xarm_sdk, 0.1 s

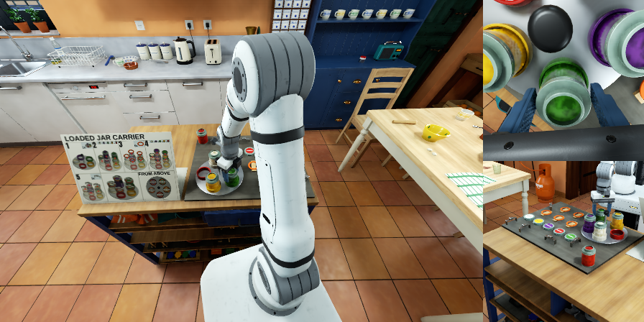R 476 28 80, 0 0 -100, 61 -79 0, 62. Camera -1 127 686, 65 -20 -73, -29 -96 0
arm.set_servo_cartesian([475.5, 28.3, 79.8, 179.9, -0.1, 37.7])
arm.set_gripper_position(483)

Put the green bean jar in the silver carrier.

arm.set_servo_cartesian([475.7, 28.3, 79.2, 179.8, 0.0, 37.7])
arm.set_gripper_position(523)
